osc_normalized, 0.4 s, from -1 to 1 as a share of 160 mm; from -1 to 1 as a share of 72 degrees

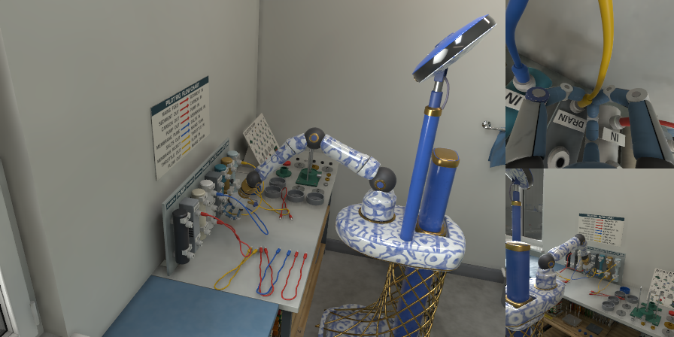R 738 55 77, 51 0 -86, -1 100 -1, 7, tips 0 -16 134, 8 6 130, -3 7 130. Base. Camera 150 1716 1158, 25 -87 -43, -96 -28 2

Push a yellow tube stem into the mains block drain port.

[0.080, 0.013, -0.006, 0.009, 0.012, -0.017, 0.75, 0.000, 0.000, 0.000, 0.000, 0.000, 0.000, 0.000, 0.000, 0.000, 0.000, 0.000, 0.000]
